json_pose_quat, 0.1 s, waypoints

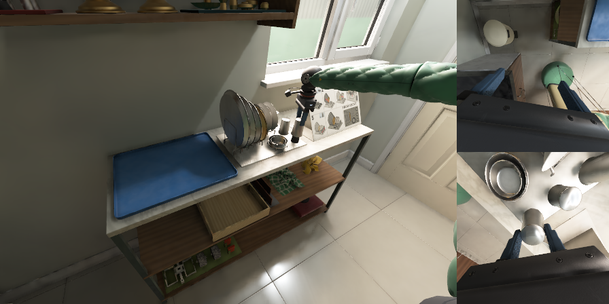R 862 -535 135, 0 0 -100, 99 -17 0, 46. L 444 528 310, 0 0 -100, 0 -100 0, 110. Base. Camera 144 -17 571, 77 -17 -62, -21 -98 0
{"right": {"position": [0.862, -0.535, 0.135], "rotation": [0.002, 0.765, 0.644, 0.000], "gripper": 0.046}, "left": {"position": [0.444, 0.528, 0.310], "rotation": [0.000, -1.000, 0.000, 0.001], "gripper": 0.110}, "base": [0.000, 0.000, 0.000]}

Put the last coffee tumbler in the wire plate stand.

{"right": {"position": [0.862, -0.535, 0.100], "rotation": [0.002, 0.765, 0.644, 0.001], "gripper": 0.036}, "left": {"position": [0.443, 0.529, 0.310]}}
